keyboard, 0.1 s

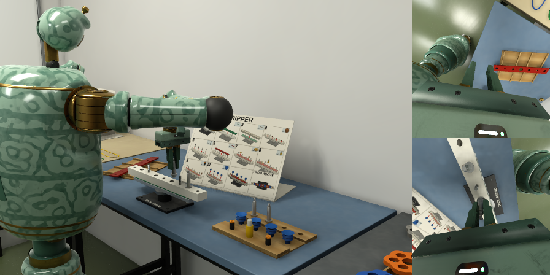R -113 438 1462, 0 100 0, -82 0 -58, 11. L -512 358 1743, -1 100 -1, 61 1 80, 26. Base. Camera 586, 0 23 97, 100 1 0

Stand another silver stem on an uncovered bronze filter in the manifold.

R> x11
